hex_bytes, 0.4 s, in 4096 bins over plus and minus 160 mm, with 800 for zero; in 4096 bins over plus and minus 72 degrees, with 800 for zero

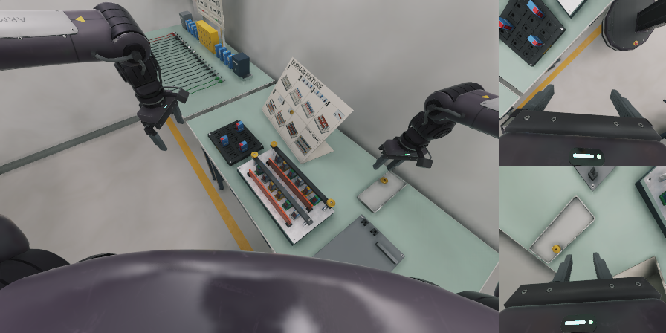R 493 550 354, -1 100 -1, -100 -1 8, 40. L -252 421 400, 1 100 0, -23 0 -97, 110. Base. Camera 695, 0 84 54, 100 0 0

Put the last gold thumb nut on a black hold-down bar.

75E5168AA8057FD62FA3F80080080080080080000C800800800
